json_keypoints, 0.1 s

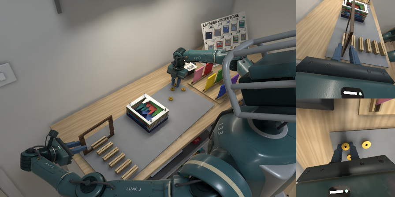R 577 -382 825, 0 0 -100, -99 -13 0, 23. L 573 290 888, -3 -88 -48, -100 3 0, 23. Base. Camera 9 515 1694, 48 -55 -69, -73 -68 3
{"right": {"points": [577.4, -382.2, 944.7, 598.6, -379.1, 824.7, 556.0, -384.7, 824.7]}, "left": {"points": [576.5, 394.8, 945.9, 551.3, 290.4, 888.0, 594.8, 289.0, 888.0]}, "base": [0.0, 0.0, 0.000]}

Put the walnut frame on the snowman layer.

{"right": {"points": [577.3, -382.3, 944.8, 587.1, -380.7, 824.8, 567.3, -383.3, 824.8]}, "left": {"points": [576.2, 389.0, 942.8, 551.0, 284.6, 885.1, 594.5, 283.2, 885.0]}}
